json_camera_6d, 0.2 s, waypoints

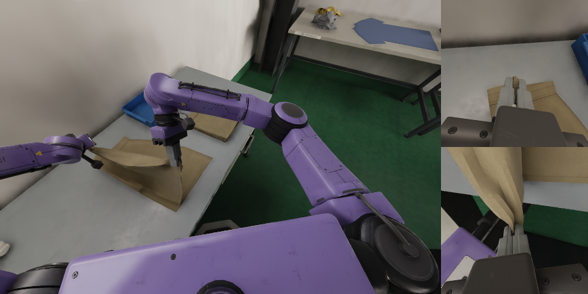R -143 47 470, 6 92 38, 43 -36 82, 4. L -554 -10 599, -50 -10 86, 74 -57 36, 7. Base. Head -9 57. Camera 1440, 0 -54 -84
{"right": {"position": [-0.143, 0.047, 0.470], "rotation": [-0.899, -0.116, 0.422, 0.433, -0.365, 0.824], "gripper": 0.004}, "left": {"position": [-0.554, -0.010, 0.599], "rotation": [-0.454, -0.815, -0.360, 0.736, -0.571, 0.363], "gripper": 0.007}, "base": [0.000, 0.000, 0.000], "head": [-0.151, 1.001]}

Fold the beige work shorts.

{"right": {"position": [-0.146, 0.049, 0.469], "rotation": [-0.901, -0.109, 0.420, 0.429, -0.365, 0.826], "gripper": 0.000}, "left": {"position": [-0.559, -0.007, 0.596], "rotation": [-0.455, -0.811, -0.367, 0.727, -0.576, 0.372], "gripper": 0.004}, "base": [0.000, 0.000, -0.004], "head": [-0.150, 1.001]}
